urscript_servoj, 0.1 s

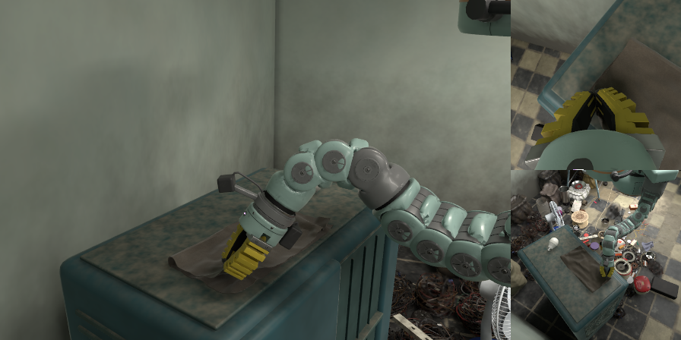R joints 45 17 13 20 39 -34 157, 605 -388 44, 55 -19 -81, -33 -94 0, 1. Torso joints 605. Camera 867 180 427, -44 -83 -34, -88 47 0
servoj([0.7851, 0.2987, 0.2210, 0.3523, 0.6886, -0.5859, 2.7456])
rq_move(253)
set_torso([0.605])

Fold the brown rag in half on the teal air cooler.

servoj([0.7790, 0.2985, 0.2221, 0.3486, 0.6834, -0.5843, 2.7404])
rq_move(210)
